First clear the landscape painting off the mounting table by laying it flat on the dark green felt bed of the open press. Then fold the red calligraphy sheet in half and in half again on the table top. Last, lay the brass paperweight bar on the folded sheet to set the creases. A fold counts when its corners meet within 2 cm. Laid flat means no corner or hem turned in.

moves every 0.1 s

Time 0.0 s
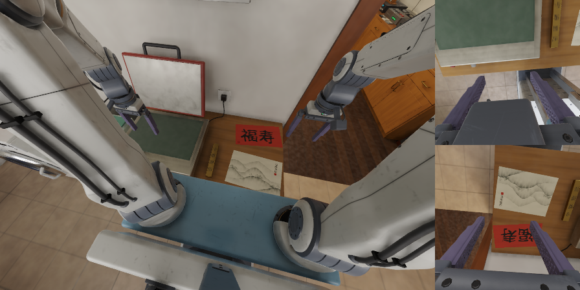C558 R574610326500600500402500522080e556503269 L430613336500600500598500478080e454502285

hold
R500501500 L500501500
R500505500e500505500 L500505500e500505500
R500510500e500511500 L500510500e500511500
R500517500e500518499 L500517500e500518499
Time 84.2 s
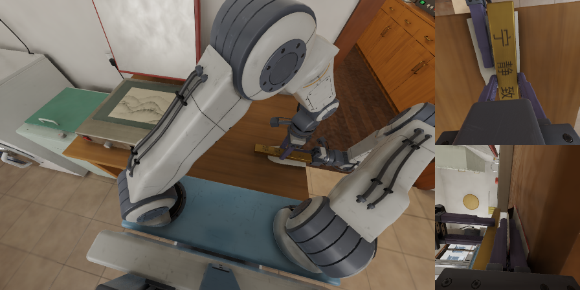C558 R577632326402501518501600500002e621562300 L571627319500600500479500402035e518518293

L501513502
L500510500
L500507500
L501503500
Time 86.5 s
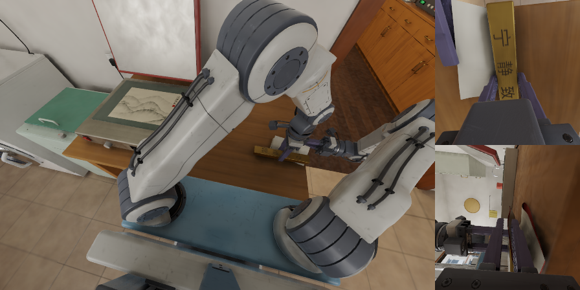C558 R579630335402502522502600499013e614564300 L565636320500600500478500402035e513526295

R501497499
hold
hold
R500500500500500500487
hold
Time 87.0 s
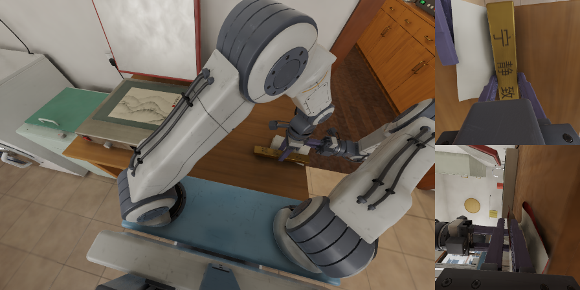C558 R579630335402501522501600499002e614564300 L565636320500600500478500402035e513526295

hold
hold
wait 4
R499502500504499499500 L499494500
R499505501512498498500 L499490500
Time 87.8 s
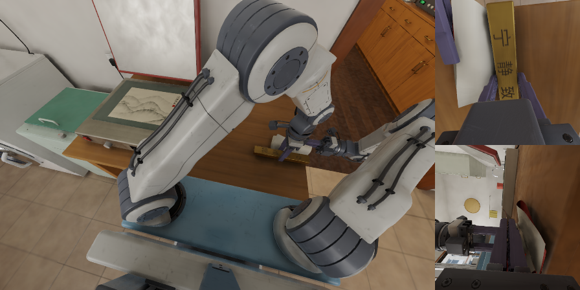C558 R579630335402502522502600500002e614564300 L565636320500600500478500402035e513526295

R497509500519496496500 L500487500
R495512499524493496500 L501485500
R492513497523490496500 L502487499
R489513494520488497500 L503490499
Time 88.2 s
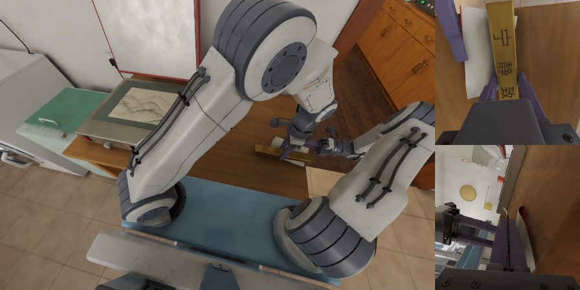C558 R578633334401501515505597523002e614568302 L565633320500600500478500402035e512524295

R488510492515487498500 L504494499
R488507491509488499500 L504496500
R490504492505490500500 L503498500
R493502494502493500500 L502498500
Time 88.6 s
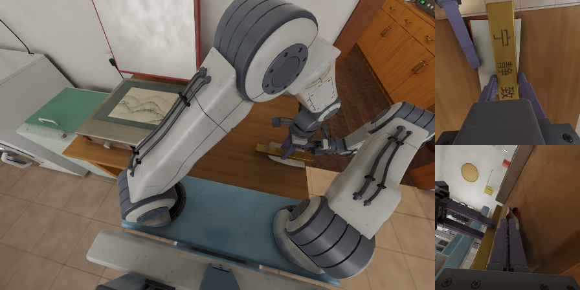C558 R574636332400501502502593536002e611571306 L566632320500600500478500402035e513525295

R495501496501495500500
hold
hold
hold
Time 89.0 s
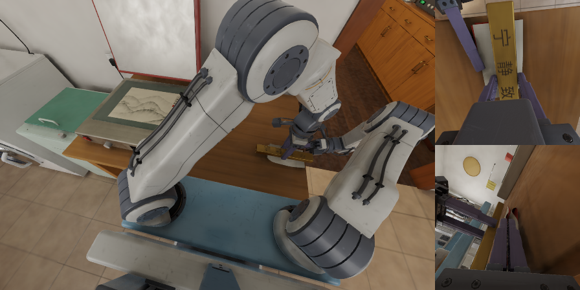C558 R573636331400501497500593537002e610572307 L567633320500600500478500402035e513525295

hold
L501502499
L502507499
L502512499
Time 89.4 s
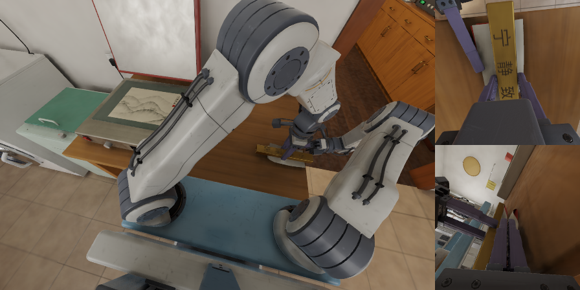C558 R573636331400501497500593537002e610572307 L567634320500600500478500402035e514526295

L502512500
L501511500
L500509500
L500507499
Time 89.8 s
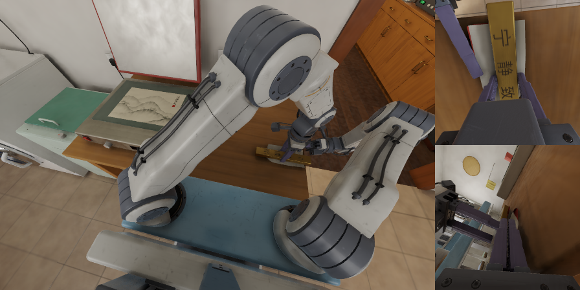C558 R573637331400502497501593537002e610572307 L567639320500600500478500402035e516528296

L499505499
L499504499
hold
hold
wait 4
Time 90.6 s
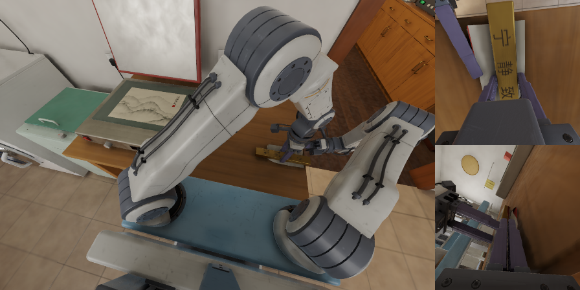C558 R573637331400503497502593538002e610572307 L567639320501600501479501402035e516528296

R500495501500500502512
R500493503
R502495508
R505496513499501500500
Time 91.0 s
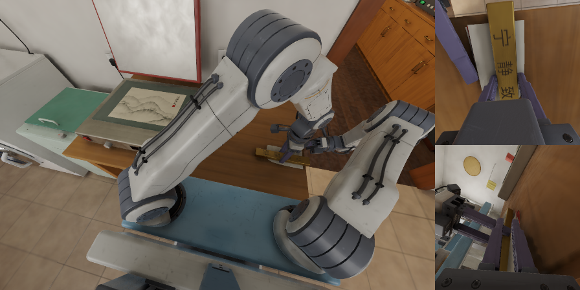C558 R577633334400501498500593538014e614569309 L571638322500600500478500402035e520527298

R512496517497505500500
R519493518495510500500
R529489515493515501500
R537485511491519501500
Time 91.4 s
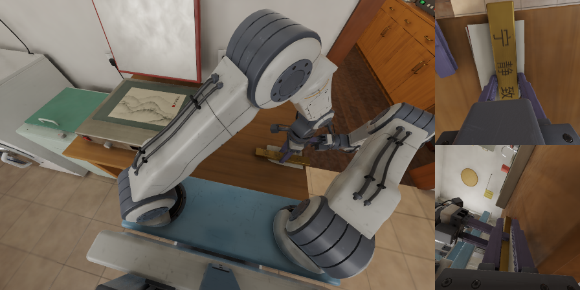C558 R580633338400501508504595532014e612572306 L567640320500600500478500402035e516529296

R543484505489520502500
R543485500489519502500
R531489498492513502500
R517494498495507501500
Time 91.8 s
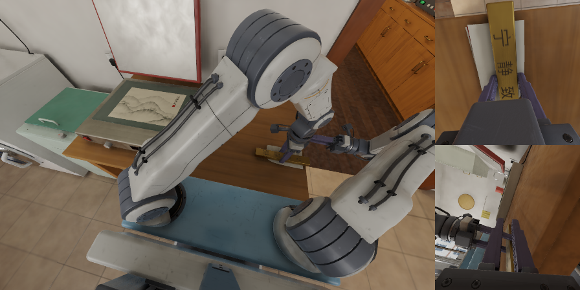C558 R592628338404501527507598521014e618568297 L567640320500600500478500402035e516529296

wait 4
L500496500
hold
hold
hold
L500496500
hold
hold
hold
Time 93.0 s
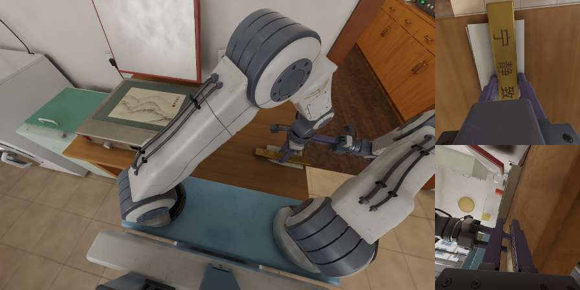C558 R593628338404501528507598519014e618568296 L567640320500600500478500402035e516529296

R510495497498501498540 L500500500500500500521
R521491493495503497540
R534486489492505496540
R541484487490505495526 L499500499
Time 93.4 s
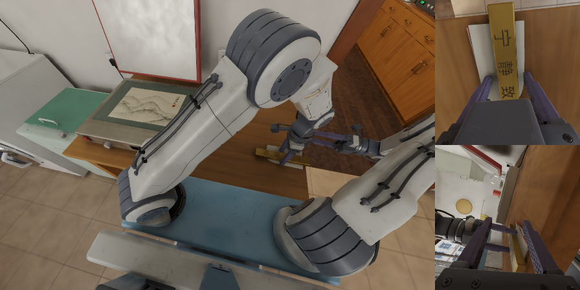C558 R602624339405505531510598515054e623563294 L571638322500600500478500402056e520526298

R540484487490505495500 L499493499
R534485489491504496500 L500484500
R522491493494503497500 L499470501
L498459503
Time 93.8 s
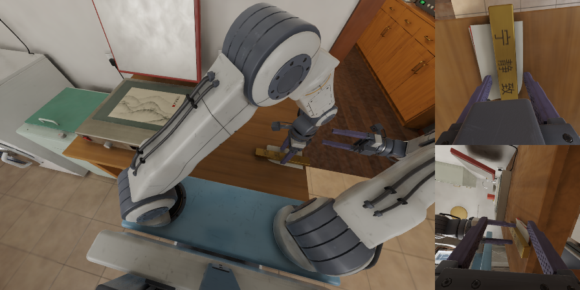C558 R614619335407513535515599504070e626560288 L571633322500600500478500402056e518525297

L495449507
L492445511
L489445515
L488447517
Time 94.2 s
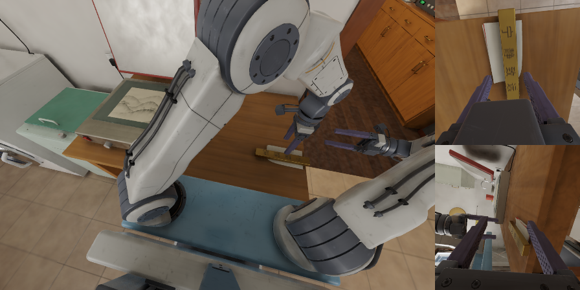C558 R611621333407514535516599503070e622562286 L565619323500600500478500402056e507520294

L488454516
L490462514
L493476509
hold
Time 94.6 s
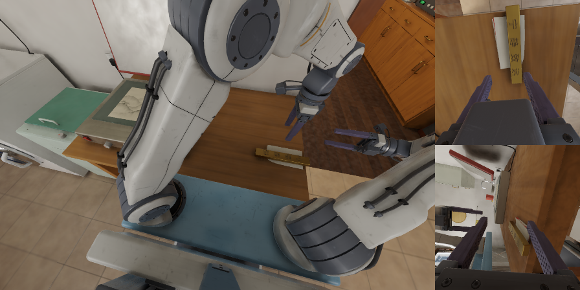C558 R611621333407514535516599503070e622562286 L562605328500600500478500402056e502516293

hold
hold
hold
hold
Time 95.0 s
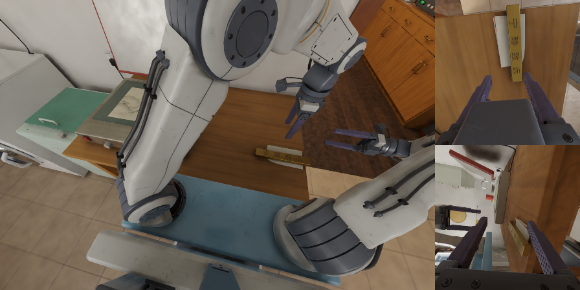C558 R611621333407514535516599503070e622562286 L561604328500600500478500402056e501516293

hold
hold
hold
hold
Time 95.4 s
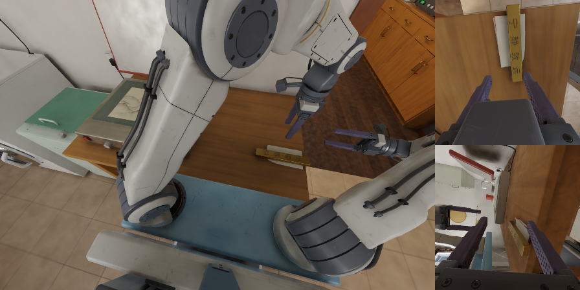C558 R611621333407514535516599503070e622562286 L562604328500600500478500402056e501516293

done
